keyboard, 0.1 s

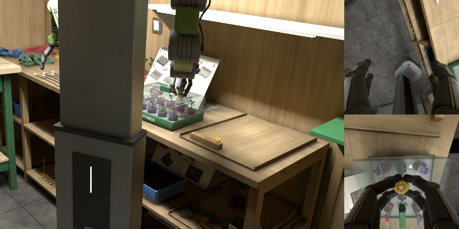R 77 493 1696, 0 100 0, -64 0 -77, 2, tips 20 -7 144, 18 11 145, -18 13 145, -18 -15 145. L -481 414 1731, 0 100 0, 93 0 35, 126, tips 18 74 147, 18 -74 147, -18 -74 147, -18 74 147. Base. Camera 1473, 3 33 94, 100 -8 0

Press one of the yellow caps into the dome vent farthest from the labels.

R> a1 f1 x2
